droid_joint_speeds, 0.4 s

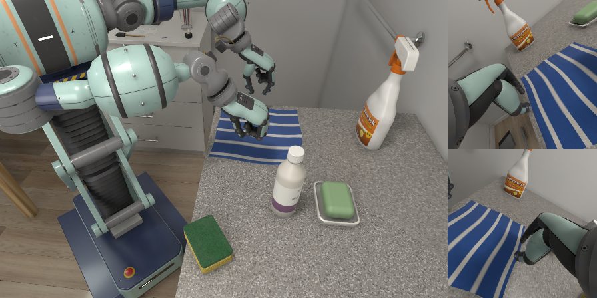R joints 91 -15 -87 58 -107 58 -141, 553 282 80, -10 10 -99, 76 66 -1, 11, tips 16 28 123, 16 65 124, 6 43 74, -10 41 65. L joints -19 85 23 134 53 -92 83, 416 444 71, 0 0 -100, -73 -68 0, 12, tips 16 -27 124, 16 -66 124, 6 -43 74, -10 -40 66. Torso joints 379. Camera 915 -92 531, -56 45 -70, 63 78 0

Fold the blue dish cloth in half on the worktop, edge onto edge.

[-0.05, -0.12, 0.02, -0.25, 0.08, -0.08, -0.24, 0.82, -0.002, -0.008, 0.003, -0.002, 0.010, 0.003, 0.000, 0.000, 0.000, 0.000, -0.002, 0.002, 0.00, 0.02, -0.02, 0.00, 0.00, 0.01, 0.03, 0.82, -0.002, 0.009, 0.002, -0.002, -0.010, 0.002, 0.000, 0.000, 0.003, 0.000, 0.001, 0.003, 0.000]
